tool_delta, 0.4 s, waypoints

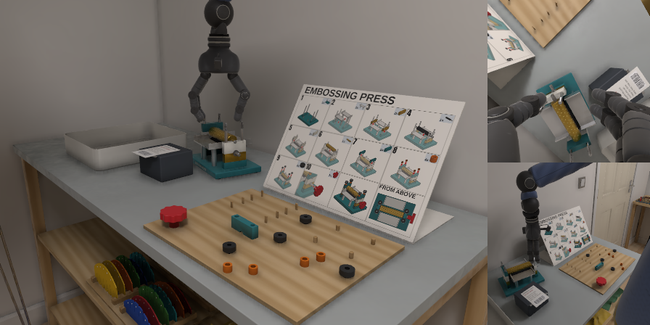R -67 205 1122, -1 100 -1, -100 -1 4, 80, tips 0 -52 177, 15 51 178, -15 50 178. Base. Camera 389, 0 29 96, 100 0 0

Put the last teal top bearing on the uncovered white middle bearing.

R644470519499500528501t500500500i500499500m500500500 B500500500
